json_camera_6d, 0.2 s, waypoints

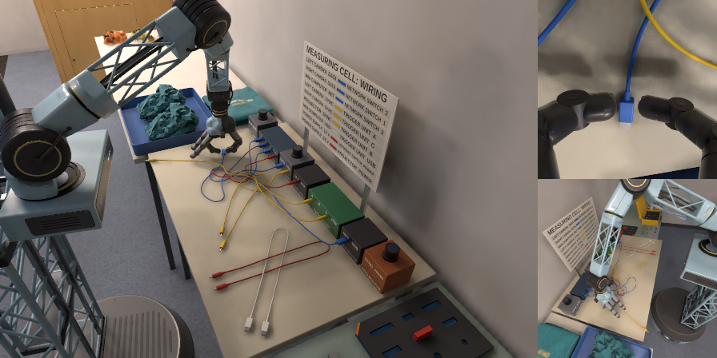R -190 -113 1577, -1 79 61, -99 6 -9, 19, tips 0 -22 158, 30 123 159, 0 20 160, -30 122 160. Base. Camera 909, 1 -79 -62
{"arm": {"position": [-0.190, -0.113, 1.577], "rotation": [0.111, 0.612, -0.783, -0.994, 0.062, -0.092], "gripper": 0.019, "thumb": [0.000, -0.022, 0.158], "index": [0.030, 0.123, 0.159], "middle": [0.000, 0.020, 0.160], "ring": [-0.030, 0.122, 0.160]}, "base": [0.000, 0.000, 0.000]}

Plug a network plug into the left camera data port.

{"arm": {"position": [-0.192, -0.101, 1.584], "rotation": [0.110, 0.612, -0.783, -0.994, 0.062, -0.091], "gripper": 0.014, "thumb": [0.000, -0.020, 0.158], "index": [0.030, 0.125, 0.157], "middle": [0.000, 0.018, 0.160], "ring": [-0.030, 0.125, 0.157]}, "base": [0.000, 0.000, 0.000]}
